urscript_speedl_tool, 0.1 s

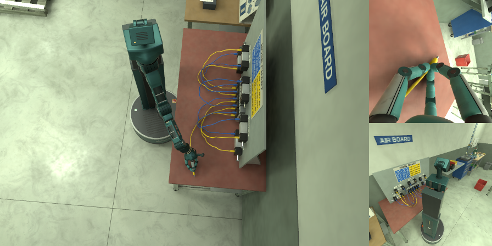R 118 2103 319, 18 63 -76, -77 -39 -50, 2, tips 0 -10 153, 7 4 153, -9 5 154. Base. Camera 2122, 3 95 30, 100 -3 0

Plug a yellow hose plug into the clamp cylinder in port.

speedl(in_tool([0.000, 0.000, 0.000, 0.00, 0.00, 0.00]), a=5)
rq_move(255)
set_thumb([0.000, 0.000, 0.000])
set_index([0.000, 0.000, 0.000])
set_middle([0.000, 0.000, 0.000])
set_base([0.000, 0.000, 0.00])
